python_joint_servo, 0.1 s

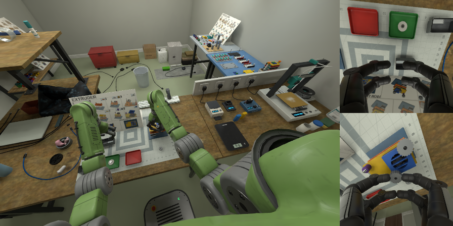R joints -13 8 56 39 133 142 -97, 526 -58 107, -16 10 -98, -55 -83 0, 19, tips 19 -18 130, 18 17 130, -18 7 127, -18 -7 127. L joints 6 3 52 60 116 152 19, 538 249 137, 0 0 -100, 2 100 0, 22, tips 18 19 131, 18 -19 130, -18 -19 130, -18 18 130. Torso joints 846. Base. Camera 107 -22 787, 60 -19 -78, -29 -96 0
right.servo_j([-0.231, 0.142, 0.970, 0.679, 2.319, 2.481, -1.685])
right.gripper.move(0.019)
right.move_thumb(0.019, -0.018, 0.130)
right.move_index(0.018, 0.017, 0.130)
right.move_middle(-0.018, 0.007, 0.127)
right.move_ring(-0.018, -0.007, 0.127)
left.servo_j([0.111, 0.044, 0.911, 1.044, 2.031, 2.654, 0.334])
left.gripper.move(0.022)
left.move_thumb(0.018, 0.019, 0.131)
left.move_index(0.018, -0.019, 0.130)
left.move_middle(-0.018, -0.019, 0.130)
left.move_ring(-0.018, 0.018, 0.130)
torso.move(0.846)
base.move(0.000, 0.000, 0.000)

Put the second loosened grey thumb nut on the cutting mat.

right.servo_j([-0.255, 0.161, 1.067, 0.501, 2.253, 2.461, -2.169])
right.gripper.move(0.004)
right.move_thumb(0.019, -0.013, 0.127)
right.move_index(0.019, 0.008, 0.126)
right.move_middle(-0.018, 0.008, 0.127)
right.move_ring(-0.018, -0.007, 0.128)
left.move_thumb(0.018, 0.019, 0.130)
left.move_ring(-0.018, 0.019, 0.130)
